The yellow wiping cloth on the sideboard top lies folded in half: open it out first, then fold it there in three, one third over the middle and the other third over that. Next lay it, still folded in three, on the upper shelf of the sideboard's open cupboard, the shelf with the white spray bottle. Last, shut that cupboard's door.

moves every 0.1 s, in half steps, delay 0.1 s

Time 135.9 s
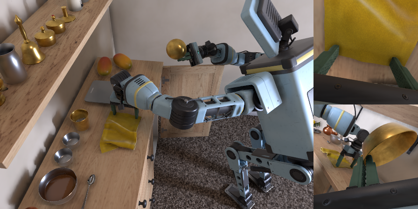C545 R526674502422483440466430563004e636716556 L463722452500600500402500521100e525667405

L504504517500494500500
R500500500 L504502517501494498500
L504502517500494500500
L502502516500492500500
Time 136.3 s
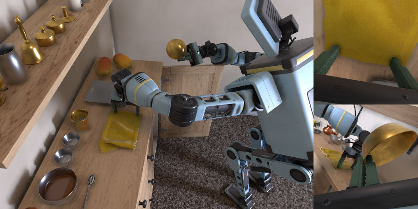C545 R526674502422483440466430563004e636716556 L464722456500600500401500516100e524665408

L503502514
L502502511502496501500
L502502507
hold
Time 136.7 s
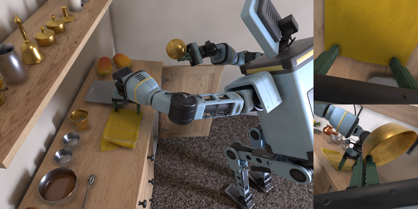C545 R526674502422483440466430563004e636716556 L465722458500600500401500512100e524665409

hold
L500494500
L498484499
L497476497
L498472495
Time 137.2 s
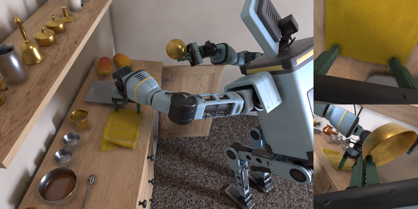C545 R526674502422483440466431563004e636716556 L464720458500600500401500513100e524664409

L498470493
L498470489
L497468475498500499500
L497468458496500499500
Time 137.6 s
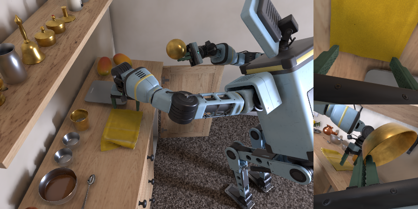C545 R526674502422483440466431563004e636716556 L464714456500600501401500513100e525663408

L493470440494500500500
L493472424491500501500
L492478420491500501500
L492486422493500502500
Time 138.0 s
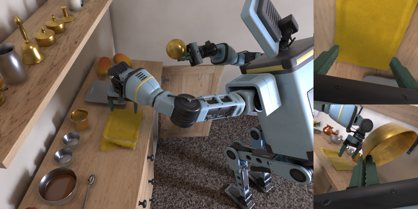C545 R526674502422483440466431563004e636716556 L463707444500600496401500513100e526664404

L490496432493500502500
L491502439493500502500
L494502444494500500500
L493502446494500500500
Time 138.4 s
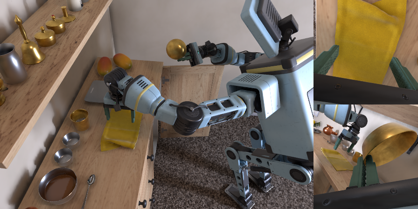C545 R526674502422483440466431563004e636716556 L461706427499600491401500513100e528669397

L493504450494500500500
L494506455496502500500
L494504459496502500500
L496504466
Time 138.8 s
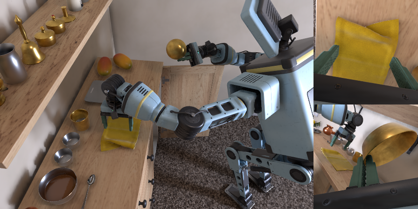C545 R526674502422483440466431563004e636716556 L459707417499599488401500514100e529672395

L497502480497500501500
hold
L500500500
hold
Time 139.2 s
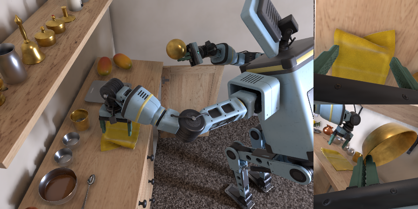C545 R526674502422483440466431563004e636716556 L459707413498599487401500514100e530673395

L499502502
L500510506504500500500
L500518511509500499500
L501526513511500498500
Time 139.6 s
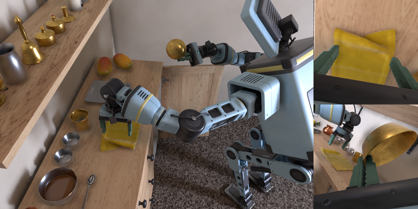C545 R526674502422483440466431563004e636716556 L459709414498599489401500514100e530674394

L502530516513500499500
L501530515511500498500
L499528513509500499500
L501528509506500500500
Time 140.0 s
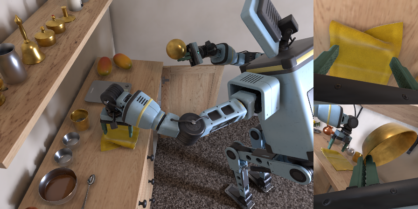C545 R526674502422483440466431563004e636716556 L459715417500600497401500514100e530677393

L502526507504500500500
L499520504
L499518502
L501516503
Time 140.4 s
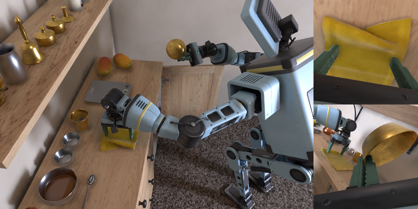C545 R526674502422483440466431563004e636716556 L459720418500600499401500514100e530679393

L500512500503500499500
L500506494
L501502485500500500500
L500502478
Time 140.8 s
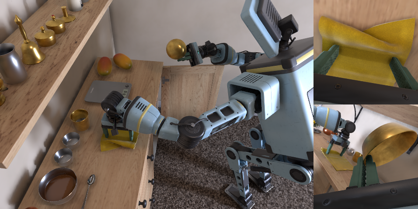C545 R526674502422483440466430563004e636716556 L459722418500600501401500514100e531681392

L499502474
L501504470
L501504468
L500504466
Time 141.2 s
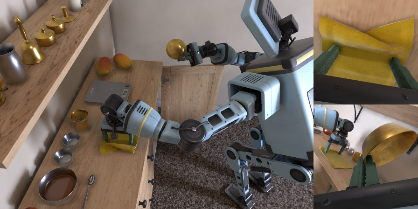C545 R526674502422483440466431563004e636716556 L459722412500600501401500514100e532684391

L499504463
L500504461
L500504461
L499502463
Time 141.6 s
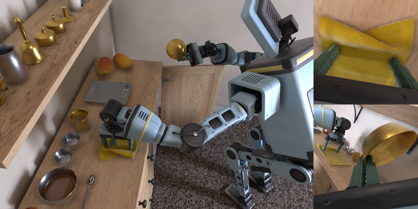C545 R526674502422483440466431563004e636716556 L459722404500600501401500514100e532687390

L500502466
L501504470
L499504474
L499504476
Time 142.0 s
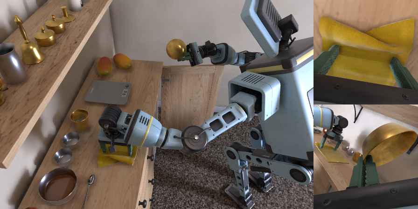C545 R526674502422483440466431563004e636716556 L459722398500600501401500514100e533688389

L499504480
hold
hold
hold
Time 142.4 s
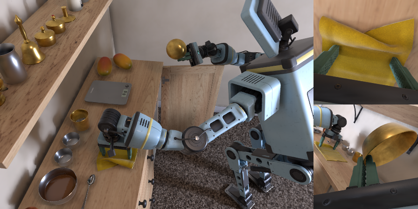C545 R526674502422483440466431563004e636716556 L459722395500600501401500514100e533688389

L499504502
L502504507
L503502514
L504502517
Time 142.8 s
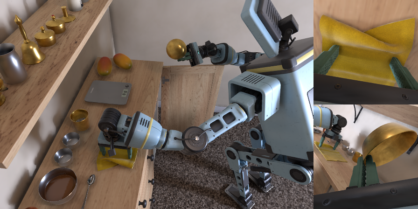C545 R526674502422483440466430563004e636716556 L459722396500600500401500514100e533688389

L503502520
L502502522e501492496
L502502522e501494498
L504502523
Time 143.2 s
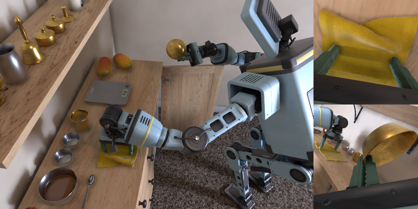C545 R526674502422483440466430563004e636716556 L460722400500600500401500514100e533688389

L503502525
L504502523
L503502525
L503502525
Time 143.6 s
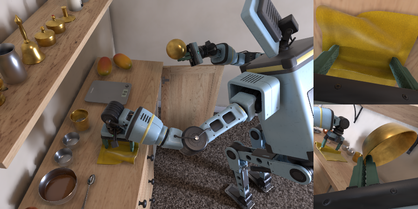C545 R526674502422483440466431563004e636716556 L461722405500600500401500514100e533688389

L502502522
L502502518
L503502514
L502504511
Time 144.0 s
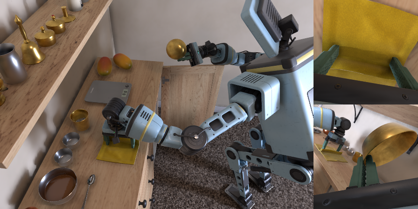C545 R526674502422483440466431563004e636716556 L461722409500600500401500514100e533688389

L502504507
hold
hold
hold
L500492500
